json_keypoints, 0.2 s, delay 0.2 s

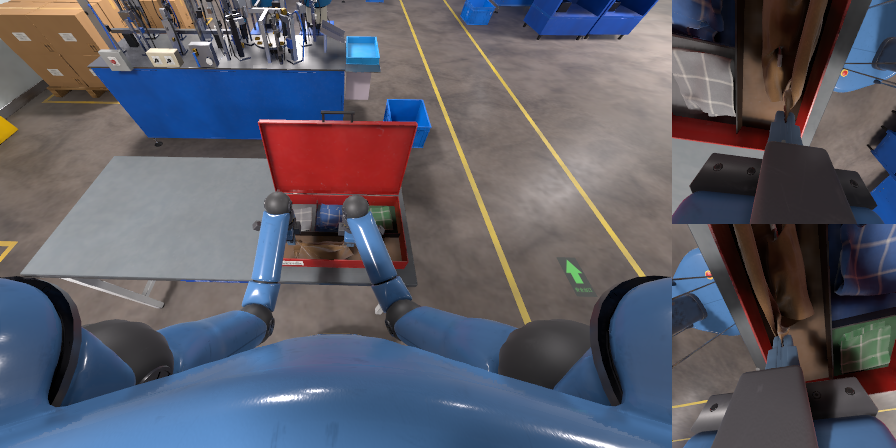R 482 -54 925, 1 1 -100, 100 -8 1, 2. L 487 165 930, -1 0 -100, -100 2 1, 2. Base. Head 0 58. Camera 99 0 1671, 53 0 -85, 0 -100 0
{"right": {"points": [480.5, -55.6, 1045.0, 471.2, -53.3, 924.9, 493.2, -55.1, 925.1]}, "left": {"points": [487.5, 164.9, 1049.7, 475.7, 164.8, 929.8, 497.9, 164.5, 929.6]}, "base": [0.0, 0.0, 0.000], "head": [-0.001, 1.013]}

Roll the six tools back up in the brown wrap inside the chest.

{"right": {"points": [484.3, -55.2, 1045.9, 474.2, -54.6, 925.8, 495.2, -54.5, 925.9]}, "left": {"points": [489.2, 164.9, 1049.6, 479.1, 165.4, 929.7, 499.2, 163.7, 929.6]}, "base": [0.1, 0.0, 0.000]}
